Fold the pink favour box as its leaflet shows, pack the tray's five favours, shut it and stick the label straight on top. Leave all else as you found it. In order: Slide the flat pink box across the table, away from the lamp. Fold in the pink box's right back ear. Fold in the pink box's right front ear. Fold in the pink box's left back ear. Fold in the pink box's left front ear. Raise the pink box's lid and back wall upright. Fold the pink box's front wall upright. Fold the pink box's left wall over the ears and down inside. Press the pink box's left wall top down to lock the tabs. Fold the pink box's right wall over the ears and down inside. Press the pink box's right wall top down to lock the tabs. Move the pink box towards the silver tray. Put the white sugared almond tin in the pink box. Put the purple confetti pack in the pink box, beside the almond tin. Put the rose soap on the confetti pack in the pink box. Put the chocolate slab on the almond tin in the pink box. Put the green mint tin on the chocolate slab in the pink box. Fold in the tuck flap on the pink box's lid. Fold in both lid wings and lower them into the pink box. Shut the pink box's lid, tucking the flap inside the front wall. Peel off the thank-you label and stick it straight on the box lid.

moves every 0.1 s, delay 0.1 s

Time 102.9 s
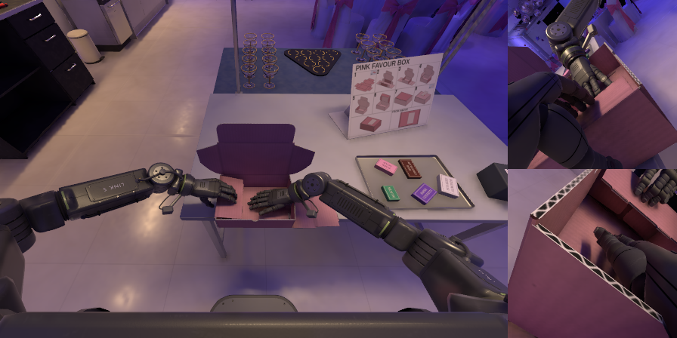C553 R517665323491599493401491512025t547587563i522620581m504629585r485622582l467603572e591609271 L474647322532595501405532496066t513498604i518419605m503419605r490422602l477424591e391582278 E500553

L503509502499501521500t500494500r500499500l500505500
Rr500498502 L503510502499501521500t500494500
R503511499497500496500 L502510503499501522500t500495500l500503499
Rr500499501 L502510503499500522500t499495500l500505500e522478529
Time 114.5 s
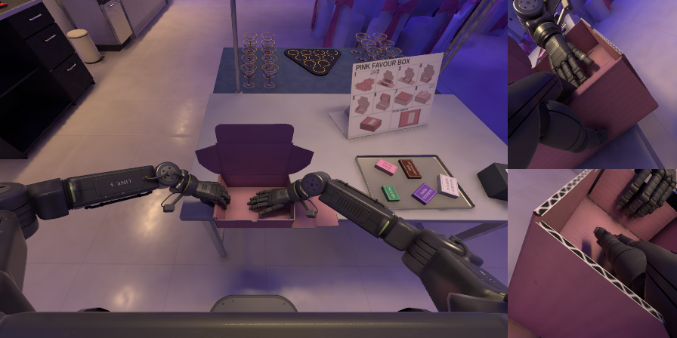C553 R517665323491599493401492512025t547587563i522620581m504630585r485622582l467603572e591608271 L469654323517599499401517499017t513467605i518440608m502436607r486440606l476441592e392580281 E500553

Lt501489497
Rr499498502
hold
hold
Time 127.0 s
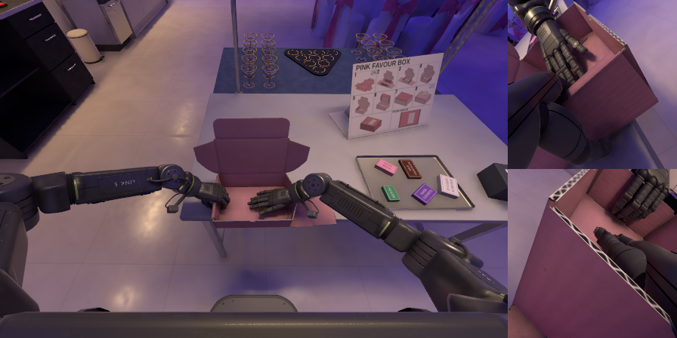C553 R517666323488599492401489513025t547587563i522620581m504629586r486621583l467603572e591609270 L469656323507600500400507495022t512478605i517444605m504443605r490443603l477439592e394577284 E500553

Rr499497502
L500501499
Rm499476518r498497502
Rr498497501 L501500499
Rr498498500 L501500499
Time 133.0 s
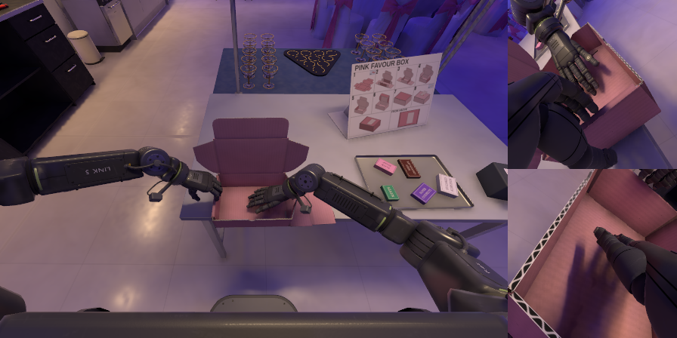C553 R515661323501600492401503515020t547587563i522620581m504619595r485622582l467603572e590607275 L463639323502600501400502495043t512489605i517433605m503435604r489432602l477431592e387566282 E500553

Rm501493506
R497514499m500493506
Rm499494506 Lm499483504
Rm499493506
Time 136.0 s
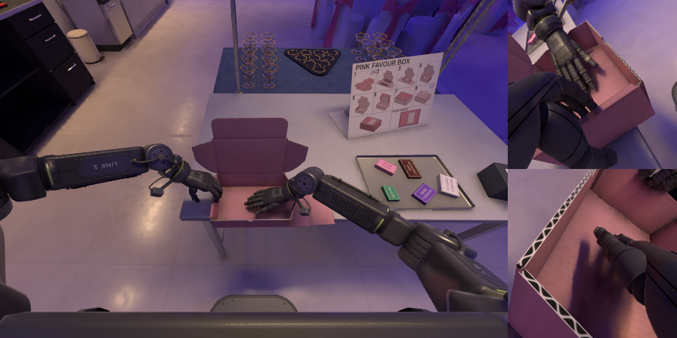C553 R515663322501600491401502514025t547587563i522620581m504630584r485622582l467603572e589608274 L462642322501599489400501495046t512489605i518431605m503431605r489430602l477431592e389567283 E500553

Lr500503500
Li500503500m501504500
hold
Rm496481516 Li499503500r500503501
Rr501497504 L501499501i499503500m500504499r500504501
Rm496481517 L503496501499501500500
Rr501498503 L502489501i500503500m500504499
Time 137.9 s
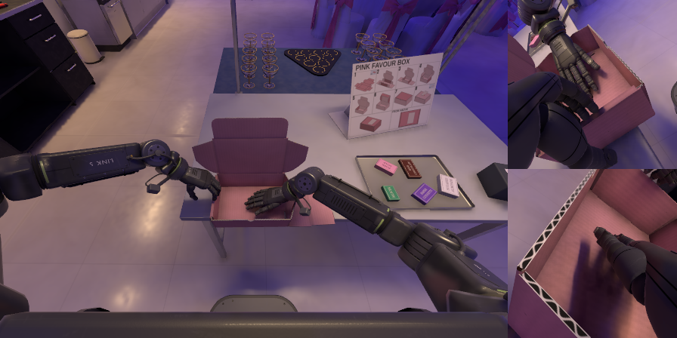C553 R515663322500600491401502514025t547587563i522620581m504629585r485621582l467603572e589608274 L461639323502599489400501496044t512489605i518433605m504433604r490432602l477431592e389566283 E500553

Rm496481516r501499499
Rm496480516r500499500 L499505500m500498502
Rr500501501 L498506500
Rm496480517r499503499 L497508500
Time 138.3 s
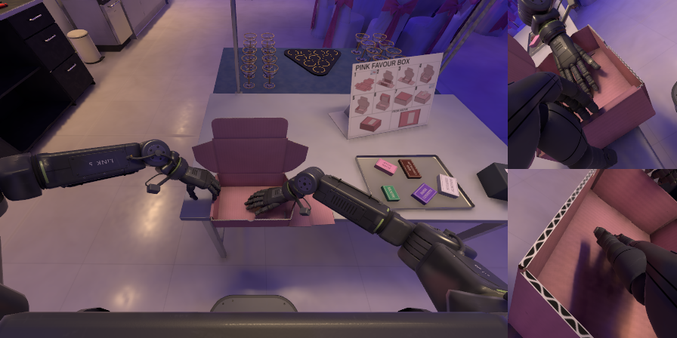C553 R515663322501600491401502514025t547587563i522620581m503630584r486621580l467603572e589608274 L461639323502599489400501496044t512489605i518433605m504433604r490432602l477431592e389566283 E500553

Rm496480517r499503498 L497510500m499497503
Rm496479517r499498503 L496511500
Rr500499503 L495512500
Rm497479518r500499502 L495513500
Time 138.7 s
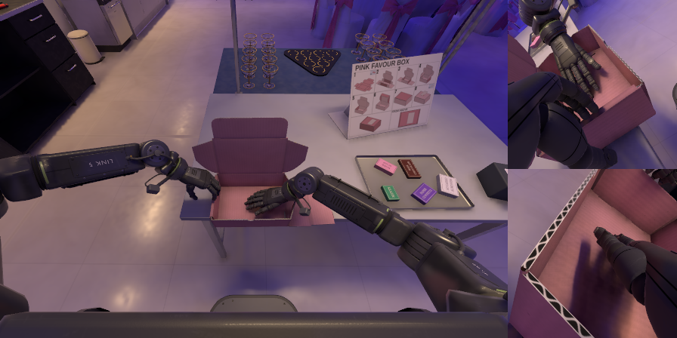C553 R514663323501600491401502514025t547587563i522620581m502630584r485622581l467603572e589608275 L461639324503599490400502496044t512489605i518433605m504432604r490432602l477431592e388567283 E500553

Rm498479518 Lm498498504
Rr500497503
Rm498478518r500499500
hold
Rm499478518r500500499 Lm498499505
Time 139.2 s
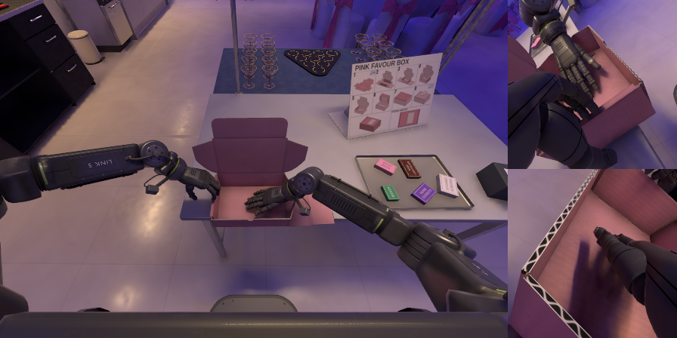C553 R514663323501600492401502514025t547587563i522620581m502629585r485621583l467603572e589608275 L460639324503599491400503496045t512489605i518433605m504431604r490432602l477431592e388567283 E500553

R502507500r500500499
R503502500r500500498 L498509500
R503495500r500500498 L499506501
R504488501r500501497 L500502501499499503500
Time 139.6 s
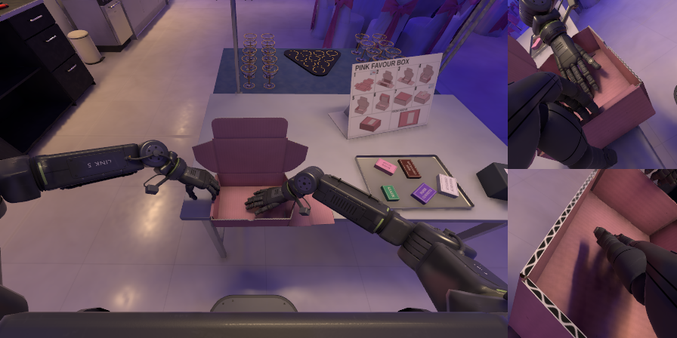C553 R515662322501600491401502514024t547587563i522620581m502628587r485621583l467603572e589608275 L461639324503599490400503496045t512489605i518433605m503432605r490432602l477431592e388567282 E500553

R506482501499500495500m500481516r500500499 L501497500500499503500m498499504
R510473500502498497500m500484512 L503491499505499503500
R516465500505497499500m501491506r500500499 L509486499509499503500
R522459500507496501500m501507495r500503496 L523486501508498502500m499499500
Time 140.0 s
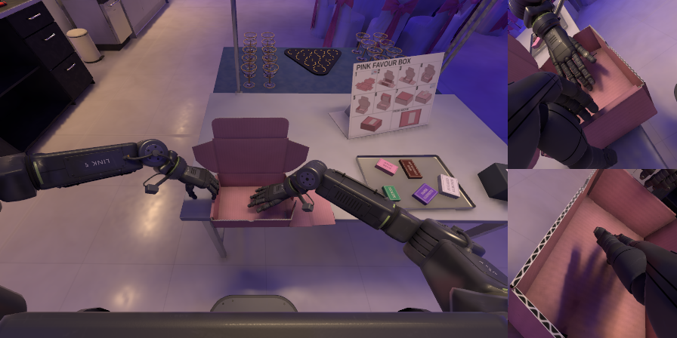C553 R518654321504600493401505513015t547587563i522620581m502609602r486618586l467603572e593604274 L462636322501600494400501496045t512489605i518433605m502431609r490432602l477431592e388564280 E500553

R530458500507495504500m501516487 L537490504506497501500m501500498e518491522
R543467499505496508500m501517486 L547498507503497501500m502500497
R556477500503496512500m501511489 L549506509501497500500m502501497
R565486501502497515500 L539519508500497500500m501501498
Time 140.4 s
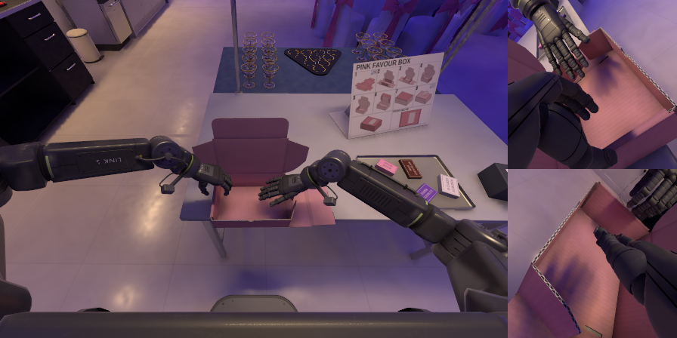C553 R527643322499600499400499509023t547587563i522620581m504626589r486619585l467603572e601599271 L473635325500600499400500493045t512489605i518433605m503431607r490432602l477431592e392562286 E500553

R570493502502497515500 L526532506
R569505503501497514500 L512542502
R565517503501497512500 L504546499
R551531502500497509500e502503490 L499542498
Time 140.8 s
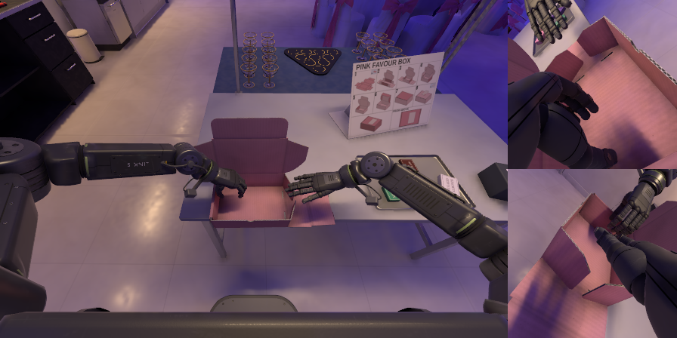C553 R549642323483598501402483504025t547587563i522620581m504629586r486619585l467603572e612592260 L481645327500600499400500491044t512489605i518433605m504432605r490432602l477431592e400567293 E500553

R535541501 L498535498
R517548500500499502500 L498526499
R505548499 L499519499
R498535498 L499515499
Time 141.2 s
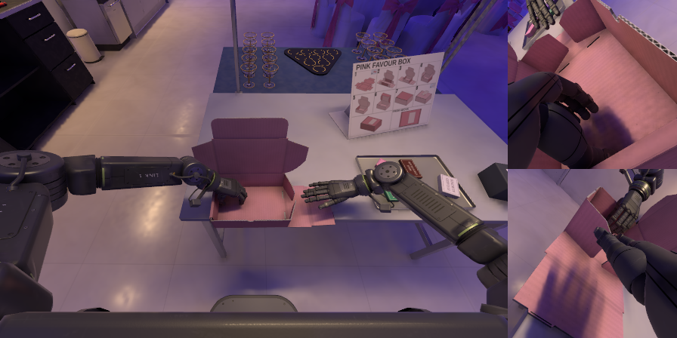C553 R560657324476597500403476502025t547587563i522620581m504629586r486619585l467603572e610597258 L481657326500600499400500491044t512489605i518433605m504432605r490432602l477431592e403575293 E500553

L499513499
hold
Lt500499500
R500501501500500500500
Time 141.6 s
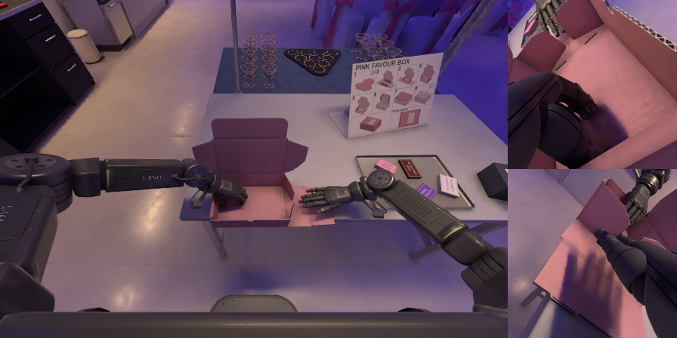C553 R559662324476597500403476502025t547587563i522620581m504629586r486619585l467603572e608599259 L481658327500600499400500490045t512490604i518433605m504433605r490432602l477431592e404576294 E500553

Lt500498500i500499500
Lm499499501
hold
R496500502 Lt500497500m499498501
R491501505 L498509499i500498500
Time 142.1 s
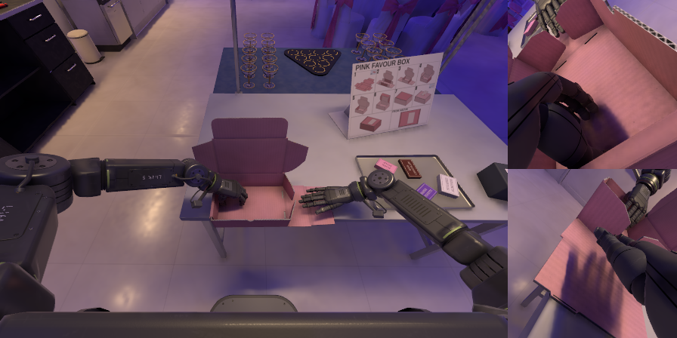C553 R559662324476597500403476502025t547587563i522620581m504629586r486619585l467603572e608599260 L481658327500600499400500491045t513490604i518433605m504433605r490432602l477431592e404576294 E500553

R486501506
R482500505 Li500498501
R479500502 Lt500496501
R476500500
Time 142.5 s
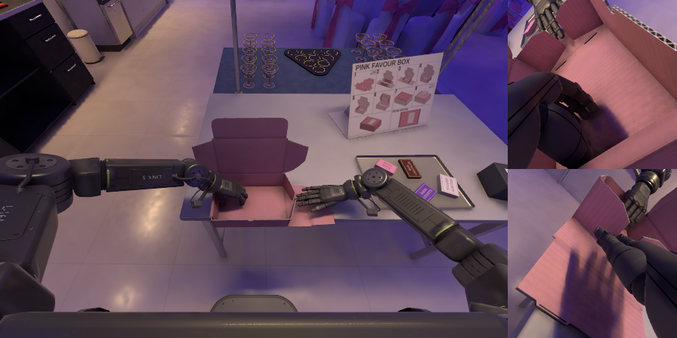C553 R554662326476597500403476502025t547587563i522620581m504629586r486619585l467603572e606601262 L481658328501600499400500491045t513490604i518433605m503433605r490432602l477431592e404576294 E500553

R474500500
R474501500 Lm499498501
R479500501 Lt500496500
R488499501m499500500
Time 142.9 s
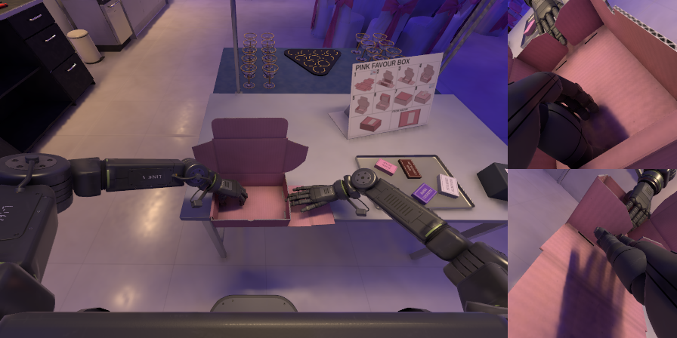C553 R547663326476597500403476502025t547587563i522620581m505629585r486619585l467603572e604602262 L481658328500600499400500491044t513490605i518433605m503433605r490432602l477431592e404576294 E500553

R504498502r499503496 Li500498500
R519497502
R530496496500503501500m498500501r499503495e515489490
R533495486500508502500r499502497 Li499498500
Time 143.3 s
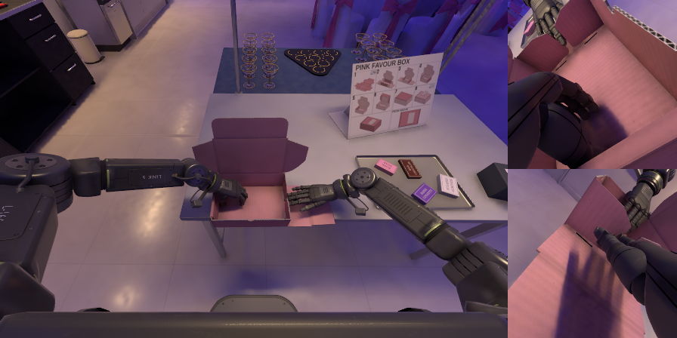C553 R550662326476597501403476502025t547587563i522620581m505629586r485620584l467603572e605602262 L481658328500600499400500491045t513489605i518433605m503432605r490432602l477431592e404576294 E500553

R532493472501516503500m498500500r500502497
R529491458501524505500r500500499 Lm500498502
R525489448502529506500m501500499 Lt500495500
R522489442502532507500m501500500r500500499
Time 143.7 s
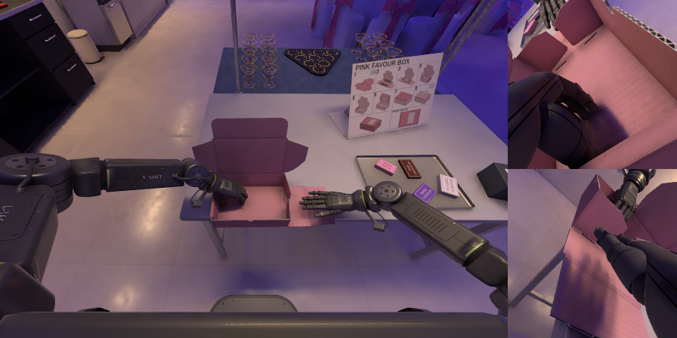C553 R560659314472596508407471524023t547587563i522620581m503626589r486618586l467603572e617593245 L481658328500600499400500491045t513490605i517432605m503433605r490432602l477431592e404576294 E500553

R516491450501528506500m501499500r500503496 Lt500495499
R509495468m500503497e515470470
hold
Lt500494500i501498501m500497502
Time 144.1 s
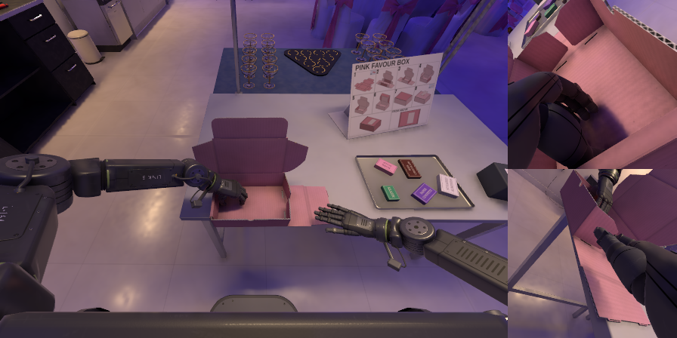C553 R564657302470594517418466545024t547587563i522620581m504627588r486619586l467603572e623582232 L481658328501600500400501491045t513490604i517432605m503433605r490432602l477431592e404576294 E500553

Rm500500499
Rm500500499
R499501503500499500500 Lt499494500i501499500
R496503518500492498500m500503496
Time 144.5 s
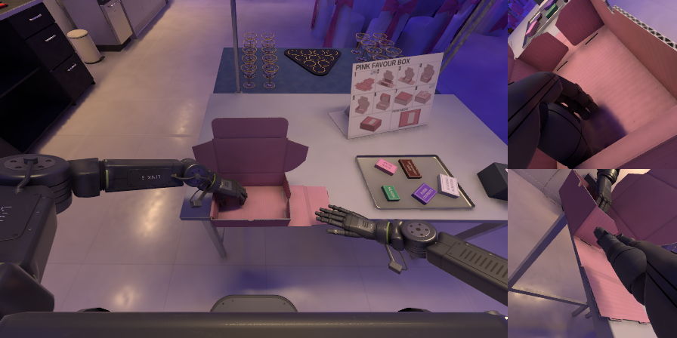C553 R564656302470594516418466545023t547587563i522620581m504626590r486619585l467603572e624581232 L481657328501600500400501490045t513489604i517432606m504432606r490432602l477431592e404576294 E500553

R491505536499484497500
R488506552498478495500
R487506559498475494500 Lm500497501
R487506561498474494500m500499500
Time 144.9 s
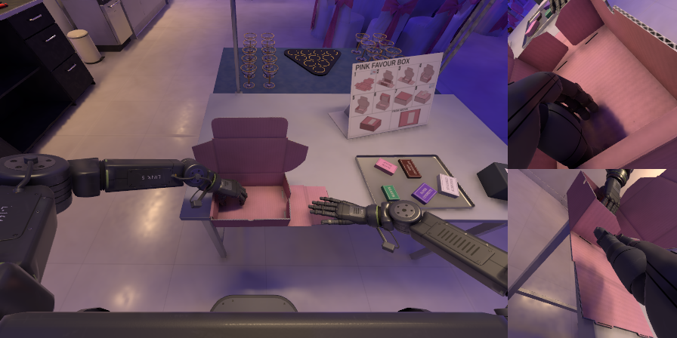C553 R561658313471595510410469530023t547587563i522620581m504626589r486619585l467603572e620589240 L481658328501600500400501490045t513490604i518432606m503433605r490432602l477431592e404576294 E500553

R486505559499475494500m500502497
R480503546499481495500m500503496 Li500500499m499497501
R474501530499487496500
R471501515e482503524
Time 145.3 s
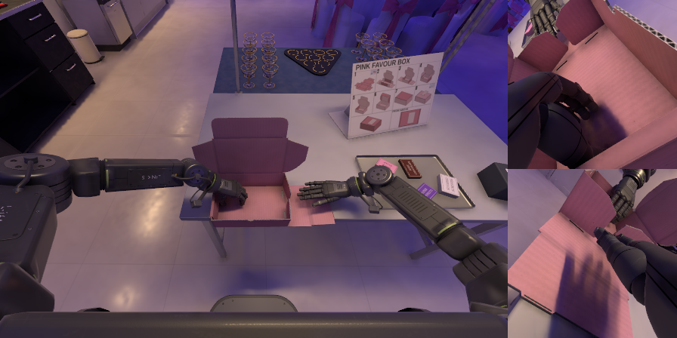C553 R555660331475597501403475505023t547587563i522620581m504626590r486619585l467603572e604601264 L481658327500600499400500490045t513489604i518432605m504432605r490432602l477431592e404576294 E500553

R472500506
R474500502 Li500501501
R475499500 Lt498494500
R477500499 Lm499497502
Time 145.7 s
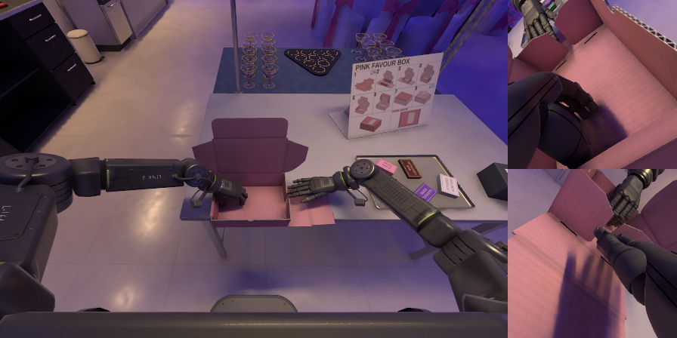C553 R547661333476597500403476502023t547587563i522620581m504626589r486619585l467603572e601602268 L481658328500600499400500490045t513489604i518432605m503432605r490432602l477431592e404576294 E500553

R481500499m500503496
R498500498m500503495
R517499498m500504495
R532496498m500503496
